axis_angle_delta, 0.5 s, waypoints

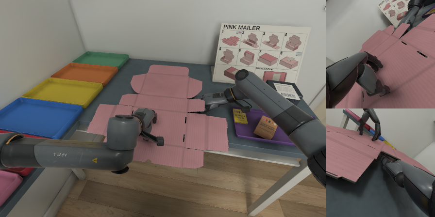R 670 -89 749, 1 26 -97, 4 97 26, 26, tips 58 103 74, 33 138 102, 6 153 101, -22 144 97. L 511 121 798, 26 -1 -97, -97 4 -26, 58, tips 17 -9 124, 27 -84 125, 6 -84 124, -16 -84 121. Base. Head 9 41. Camera 133 13 1244, 74 11 -66, 15 -99 0

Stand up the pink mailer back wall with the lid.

right position: 0.3 -0.1 0.4; rotation: -0.99 0.11 0.01 1.9; gripper: 2.7; index: 0.1 0.4 -0.5; middle: 0.0 0.0 0.0; ring: 0.0 0.0 0.0
left position: 0.3 -0.1 -0.3; rotation: 0.04 1.00 0.01 5.0; gripper: 5.8; thumb: 0.0 0.0 0.0; index: 0.0 0.0 0.0; middle: 0.0 0.0 0.1; ring: 0.0 0.0 0.0
base: 0.0 0.0 0.0
head: 0.1 0.0
